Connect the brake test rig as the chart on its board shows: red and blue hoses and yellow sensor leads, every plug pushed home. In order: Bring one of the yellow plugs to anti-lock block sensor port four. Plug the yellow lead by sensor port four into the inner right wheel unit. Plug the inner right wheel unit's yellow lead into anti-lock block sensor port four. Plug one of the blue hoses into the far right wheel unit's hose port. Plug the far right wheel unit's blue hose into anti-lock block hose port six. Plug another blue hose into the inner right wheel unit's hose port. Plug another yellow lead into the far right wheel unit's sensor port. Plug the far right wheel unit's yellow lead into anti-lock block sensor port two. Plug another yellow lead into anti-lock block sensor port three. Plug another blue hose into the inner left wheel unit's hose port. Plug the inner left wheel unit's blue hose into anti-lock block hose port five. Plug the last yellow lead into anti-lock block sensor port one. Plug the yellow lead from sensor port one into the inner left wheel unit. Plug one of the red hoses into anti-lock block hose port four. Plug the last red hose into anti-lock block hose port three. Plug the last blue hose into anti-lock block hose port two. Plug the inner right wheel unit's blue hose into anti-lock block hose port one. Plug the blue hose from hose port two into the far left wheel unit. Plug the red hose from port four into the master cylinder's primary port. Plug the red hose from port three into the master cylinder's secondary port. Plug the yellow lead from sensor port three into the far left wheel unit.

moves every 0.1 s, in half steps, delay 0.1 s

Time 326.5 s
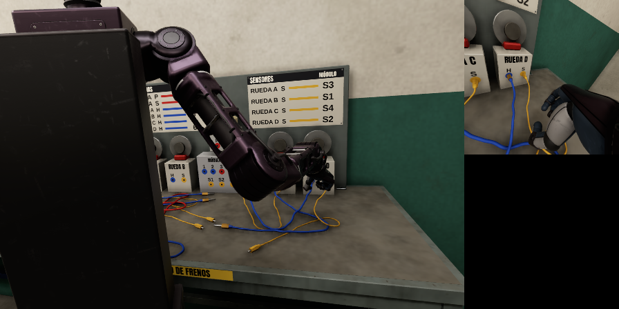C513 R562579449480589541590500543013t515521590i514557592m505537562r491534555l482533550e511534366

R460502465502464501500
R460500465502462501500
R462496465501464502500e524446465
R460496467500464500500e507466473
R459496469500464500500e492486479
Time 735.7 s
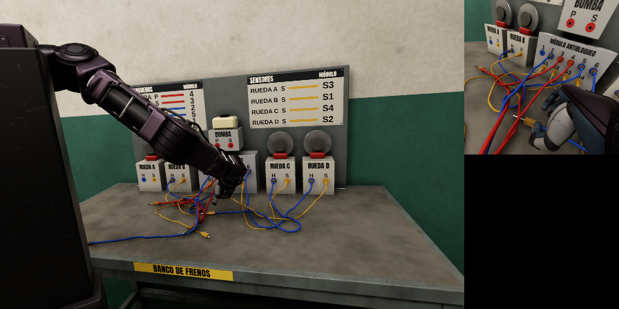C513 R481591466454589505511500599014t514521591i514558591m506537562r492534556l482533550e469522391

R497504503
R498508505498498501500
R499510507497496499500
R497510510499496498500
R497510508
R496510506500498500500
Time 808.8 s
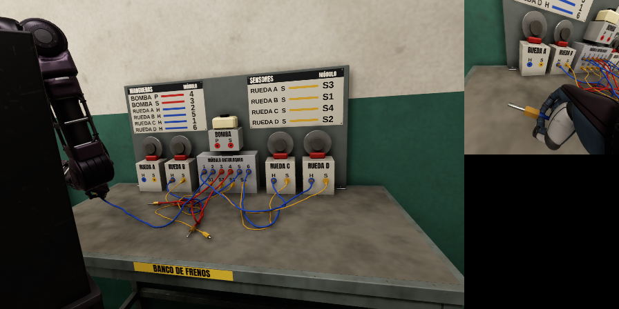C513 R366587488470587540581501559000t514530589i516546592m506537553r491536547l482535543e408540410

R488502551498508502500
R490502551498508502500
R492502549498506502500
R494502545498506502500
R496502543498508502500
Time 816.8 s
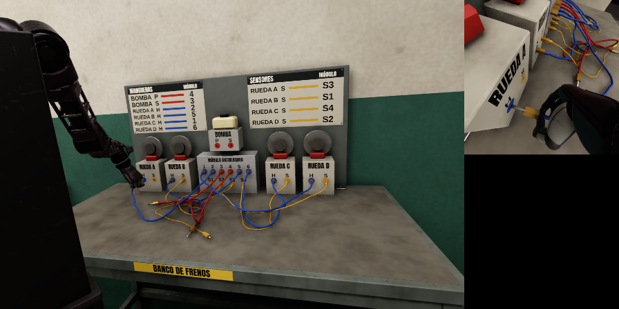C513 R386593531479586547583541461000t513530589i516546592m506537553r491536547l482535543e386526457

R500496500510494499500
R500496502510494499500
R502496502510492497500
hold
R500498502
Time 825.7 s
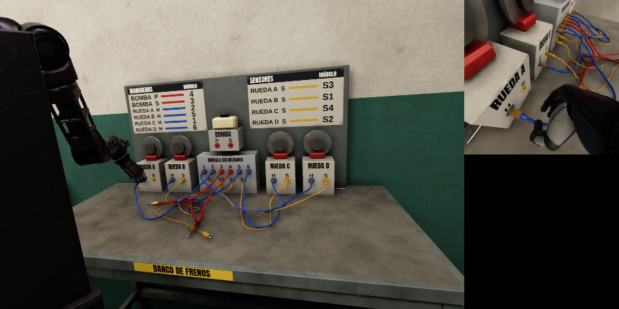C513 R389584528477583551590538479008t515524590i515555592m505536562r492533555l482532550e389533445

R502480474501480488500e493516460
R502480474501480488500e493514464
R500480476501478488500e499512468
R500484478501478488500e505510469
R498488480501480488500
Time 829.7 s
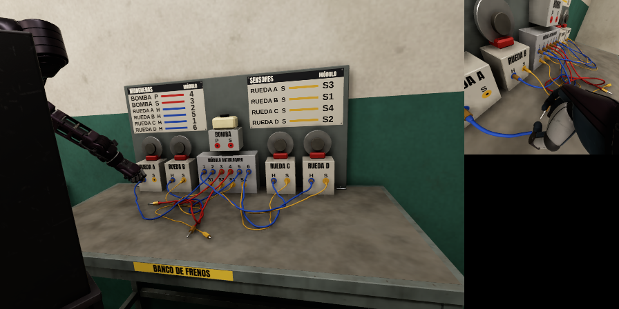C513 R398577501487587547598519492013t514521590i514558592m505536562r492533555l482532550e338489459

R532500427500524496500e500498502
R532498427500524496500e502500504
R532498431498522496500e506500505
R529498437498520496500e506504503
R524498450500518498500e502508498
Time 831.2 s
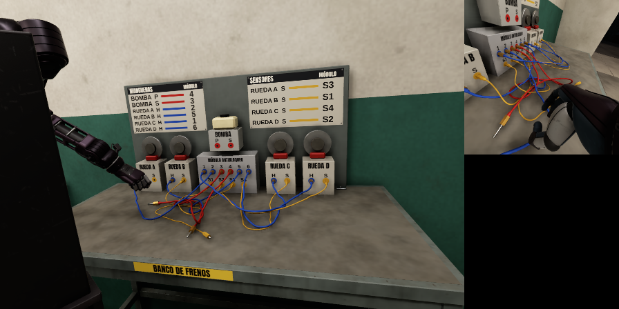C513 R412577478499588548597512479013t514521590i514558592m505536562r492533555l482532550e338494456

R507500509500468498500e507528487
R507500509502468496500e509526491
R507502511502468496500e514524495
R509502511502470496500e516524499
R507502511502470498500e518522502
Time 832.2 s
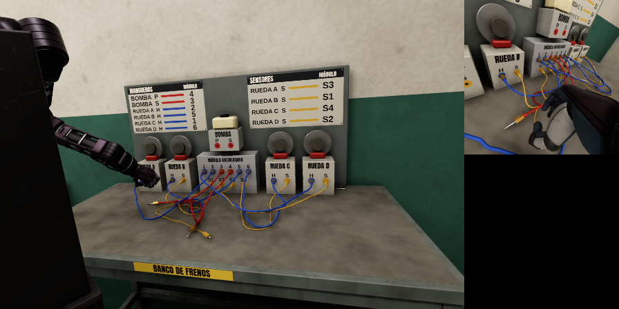C513 R416578485479588542595507532013t514521590i514558592m505536562r492533555l482532550e345505455

R507502509502470496500e530514518
R507502509502470496500e531514515
R507504509500470498500e531520507
R507504509500470498500e528528498
R507506509502468498500e527532492
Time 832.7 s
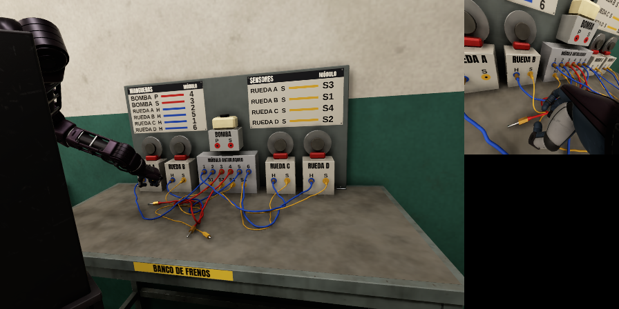C513 R418579488471589536583504555013t514521590i514558592m505536562r492533555l482532550e352509458

R507510509502468500500
R507512509502470500500
R507516509502470500500
R507518509502470500500
R507518509502470498500
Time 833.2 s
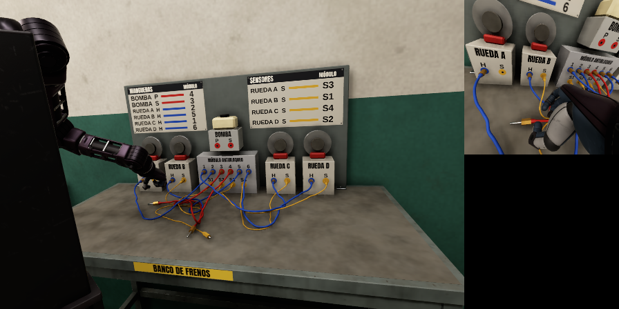C513 R420583491463589528565503576013t514521590i514558592m505536562r492533555l482532550e359517456

R507520511502470498500
R505524512502468500500
R507524509502470500500e548524494
R509524509502470500500
R507524509502470500500
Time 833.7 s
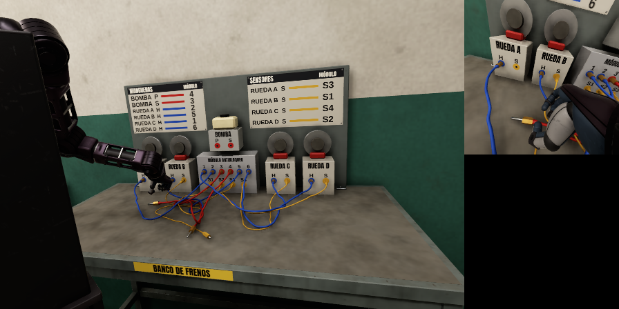C513 R421588494457589518542502591013t514521590i514558592m505536562r492533555l482532550e370525453

R507524509502470498500
R507520507502476498500
R504516504500482500500
R502508500500490500500
hold
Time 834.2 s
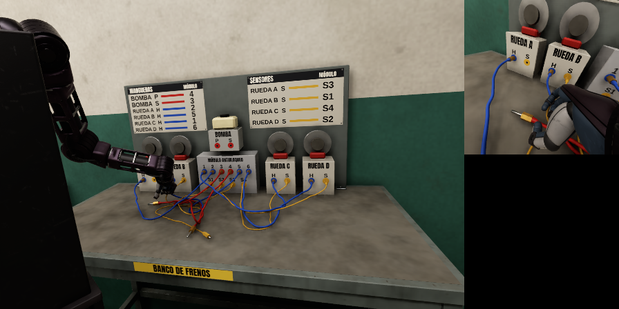C513 R423594496455589510522501597013t514521590i514558592m505536562r492533555l482532550e380529450

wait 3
R498500500
hold
R498498500
R498498500
hold
hold
R498502500
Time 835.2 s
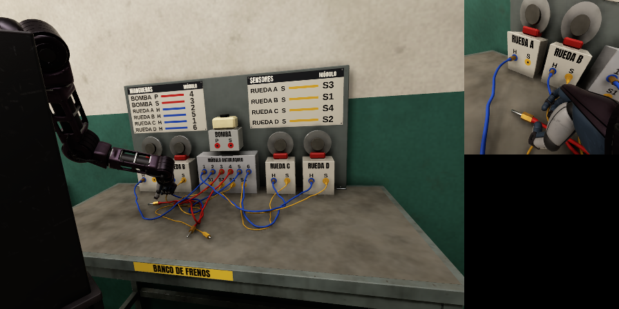C513 R423594496455589509522501598013t514521590i514558592m505536562r492533555l482532550e381529450

R496506502500502498500
R496508504500502496500
R494508504500502496500
R494508504500500496500
R494510504500502496500
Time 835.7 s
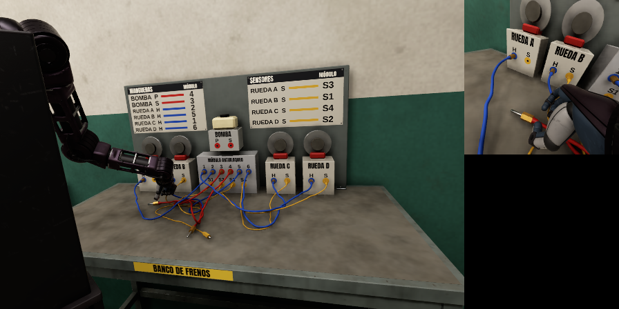C513 R423596497457590510523501597013t514521590i514558592m505536562r492533555l482532550e381529450

R495510506500502496500
R495510506500502496500
R496510504500502496500
R496510504500502496500
R496510504500500496500
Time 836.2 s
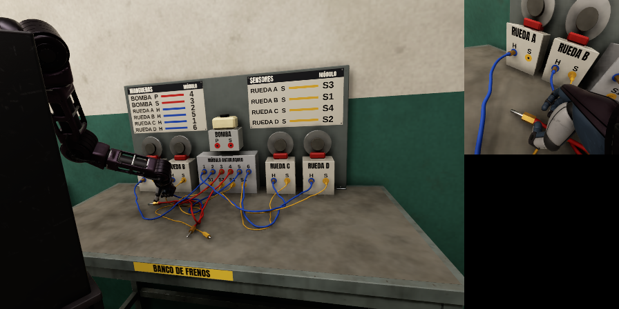C513 R422598499460591510524500597013t514521590i514558592m505536562r492533555l482532550e380529450

R496510502500500496500
R498510500
R500512500
R502510500
R500510498
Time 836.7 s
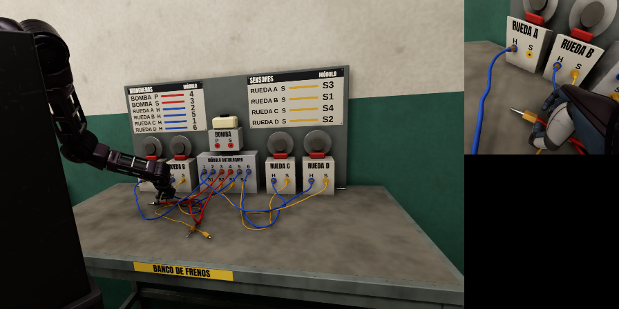C513 R421601499462592510524500597013t514521590i514558592m505536562r492533555l482532550e380530450

R500508498m501501501
R498506498
R498504500
R498504498e503496508
Re503496508
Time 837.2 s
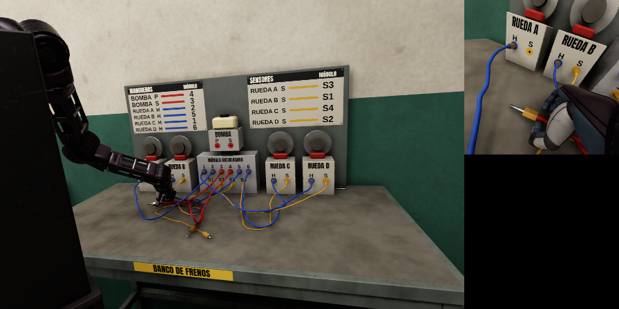C513 R422603500462592510524500597014t514521590i514558592m506537563r492533555l482532550e382530449

hold
hold
Rt500502499i500498499
R498498498t500507498i501493498m500499498r500501498l501501499
Rt500503499i501497499m499499499r500501500l501500500
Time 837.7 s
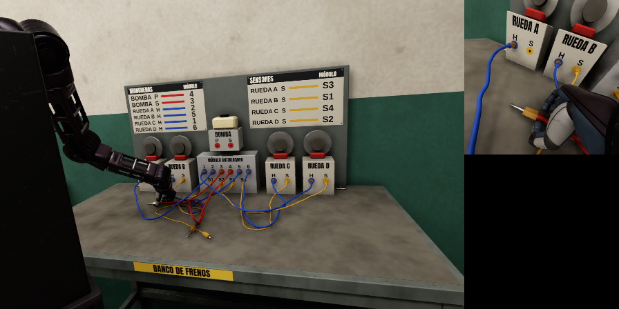C513 R422604499462592510524500597012t514522590i514557591m506537563r492533555l482533550e382530450

Rt500508498i501493497m500500497r500501498l500500499
Rt500498501i500502501m500500501r500500501l500500501
Rm500500501
Ri499504502
Rt500501501i500498501
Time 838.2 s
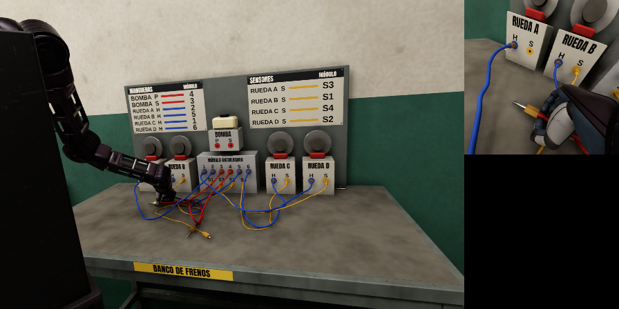C513 R422604499462592510524500597008t514525590i515554591m505536562r492534555l482533550e382530450

Rt500504501i500496501
Ri500495500
Rt500503500i500495500
Rt500502500i501495500
Ri501495500
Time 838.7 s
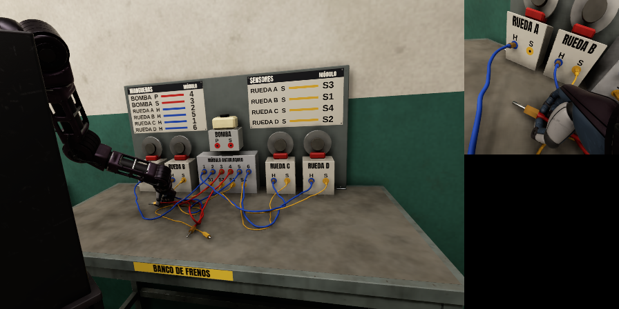C513 R422604499462592510524500597002t515528591i515550592m505536562r492534555l482533550e382530450

Rt500500499i500497499
Rt501507496i502491495m500500498r500500498l500500499
Rt502513493i503487491m500500497l500500498
Rt502515492i503485490r500500497l501500498
Rt501511495i501489494m500500497l501500498
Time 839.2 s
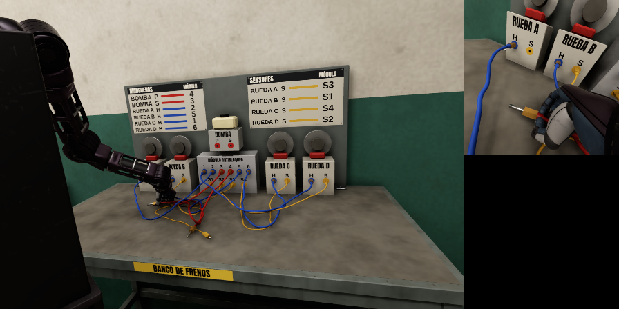C513 R422604499462592510524500597000t514529590i516546591m505536560r492534554l482533549e382530450

Rt501507497i502493496m500500497r500500498l501500498
Rr500500498l500500498
Rm500500497r500500498l500500498
Ri499493496r500500498l500500498
hold
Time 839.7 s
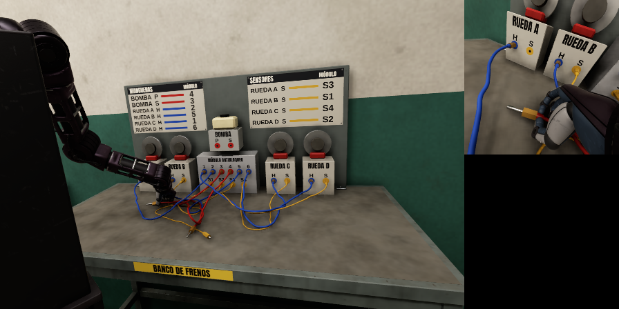C513 R422604499462592510524500597000t514529591i518546592m505536556r492534551l482533546e382530450

Rm500500498r500500498l500500498
hold
hold
Rm500501499r500501499l500501499
hold
hold
hold
Rr500501499l500501500
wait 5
Rt501506497i501494497
Rt500502498i500500498m500501503r500499502l501499503
Rt500498500i499505500m500499508r500499506l501497504
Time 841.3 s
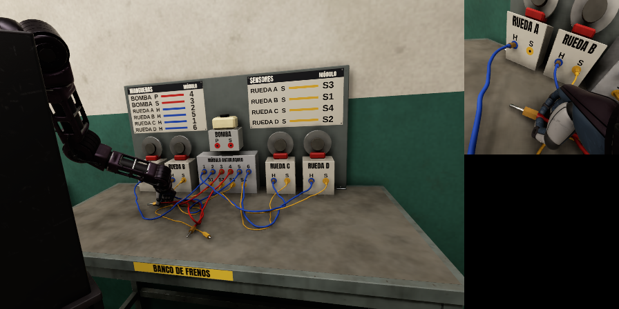C513 R422604499462592510524500597000t514529591i516546592m505537553r492536547l482535543e382530450

Rt500497500i499507500m500500506r500498507l500499504
Rt500496500i499507500m500500504l500499502
Rm500500503r500500503l500500501
Rt500499500i500501500m500500504l500500501
Rm500500504l500500501
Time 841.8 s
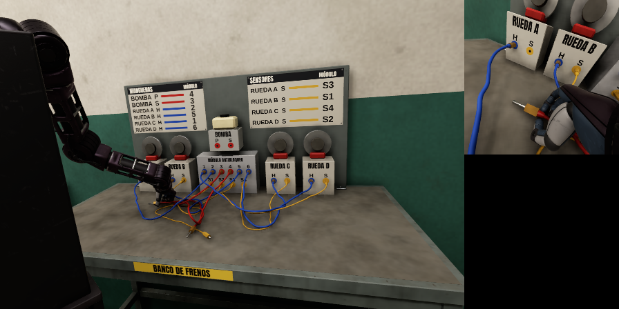C513 R422604499462592510524500597008t514525590i515554591m505537560r492533554l482533547e382530450

Rm500500504l500500501
Rl500500502
R498500498
R498502498m499500501
hold
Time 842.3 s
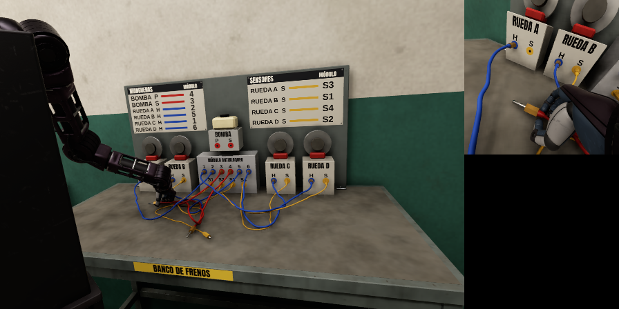C513 R422604499462592510524500597007t514525590i515554592m505536565r492534555l482533550e382530450

hold
hold
R498500498m500500499
hold
hold
Rm500501498
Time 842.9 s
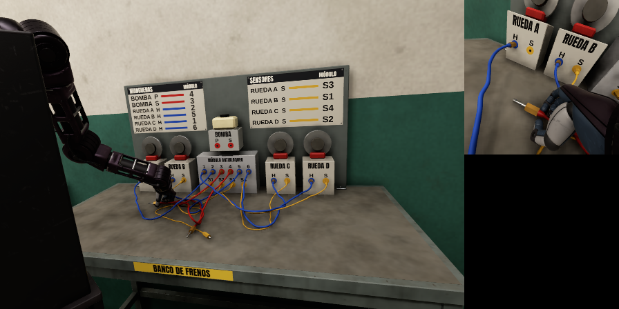C513 R421604499462592510524500597007t514525590i515554592m505536564r492534555l482533550e382530450

Rt500502500i500498500
Rt500504500i500495500
R498500500
Ri500495500
Ri501495500
Rt500502500i500499500
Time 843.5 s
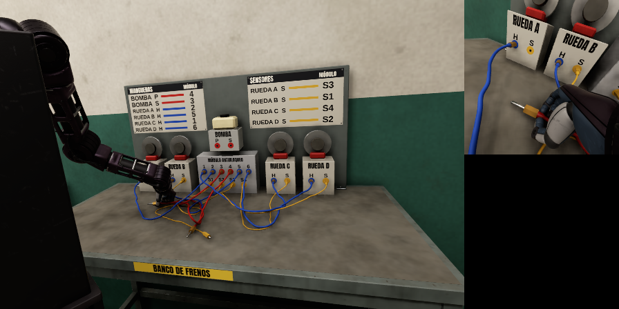C513 R421604499462592510524500597002t514529590i515550592m505537562r492534555l482533550e382530450

Rt501502498i501495497
Rt502509495i502490494m500500498r500500498l500500498
Rt502514492i503485491m500500497l501500498
Rr500500497
Rm501500497l501501498
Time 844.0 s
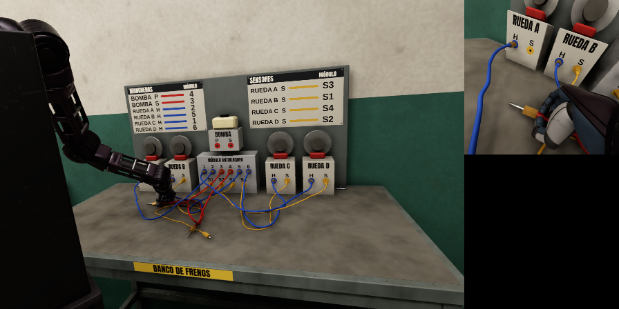C513 R421604499462592510524500597000t515529590i516547591m505537561r492534554l482533549e382530450

Rr500500498l500500498
Rt502514493m500500497r499500498l500500498
Rr499500498l500500498
hold
Ri503486491m500500498r500500498l500500498
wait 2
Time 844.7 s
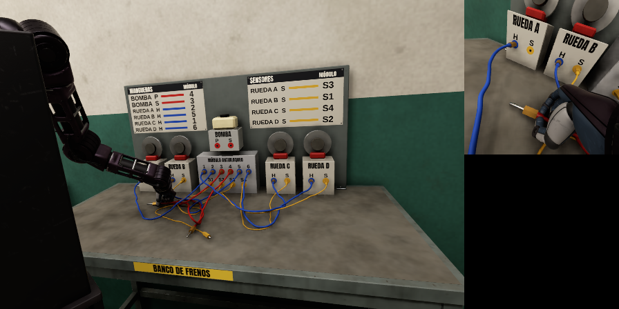C513 R421604499462592510524500597000t514530590i516546592m505537555r492534549l482533545e382530450

Rt502514492m500501498r500501498l500501499
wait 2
R494494499
R488490499500502504500
R480486502501502506500
R474484502501500508500
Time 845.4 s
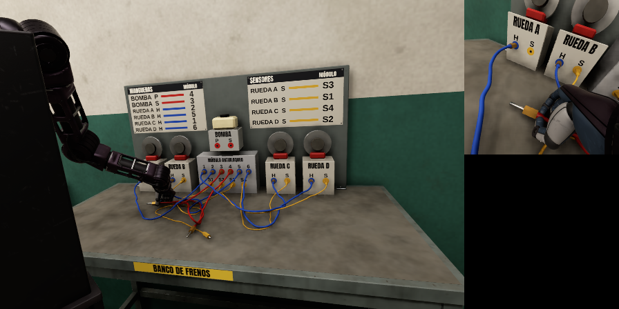C513 R421603499461592510525500597000t514530590i516546592m505538553r492535547l482534543e381529450

R472482504503500508500
R472480504503500508500
R472482502503502506500
R470482503501502508500
R470482505503500508500
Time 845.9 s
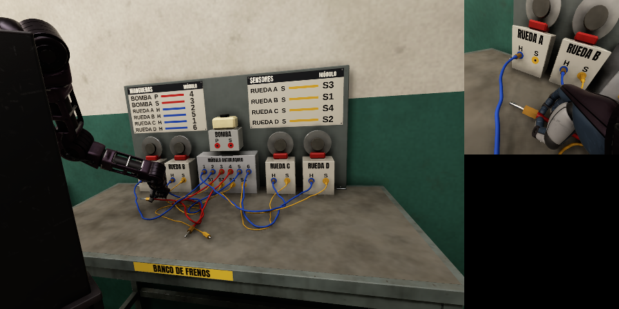C513 R414599500455589512526500597000t514530590i516546592m505538553r492535547l482534543e375528451

R472482504503500508500
R470484505503500508500
R470484505501502506500
R468484505503502506500
R464484503503500508500
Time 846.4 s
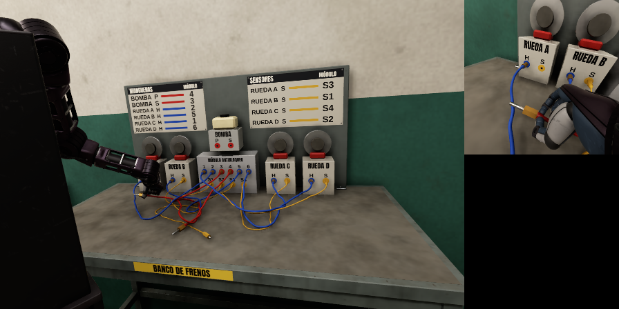C513 R407595502450586513526501596000t514530590i516546592m505538553r492535547l482534543e370526451

R466484503503500508500e479486508
R468484505503502506500
R470486505500502504500
R468488505500502504500
R468488503
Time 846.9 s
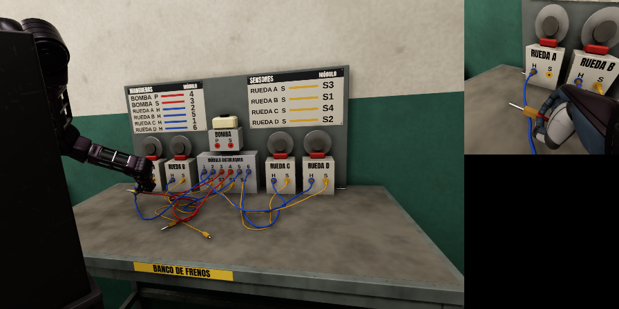C513 R399591503445582515528500596000t514530590i516546592m505538553r492535547l482534543e364522453

R468488503502502504500
R466488503
R468488505500502504500e481478514
R468488505500502504500e482470522
R470488505e484472519
